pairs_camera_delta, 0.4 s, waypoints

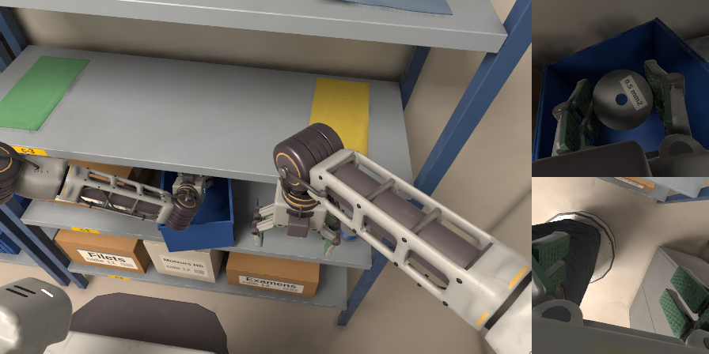R 52 116 679, -3 62 78, 99 12 -6, 112. L -211 -15 1133, 2 -44 90, 100 4 0, 65. Camera 1032, 3 -62 -78

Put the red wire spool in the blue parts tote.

R: position x=+0 y=+0 z=-1 | L: position x=-1 y=+49 z=+58 rotation rx=-16.8 ry=+0.0 rz=+1.1 grip=-9
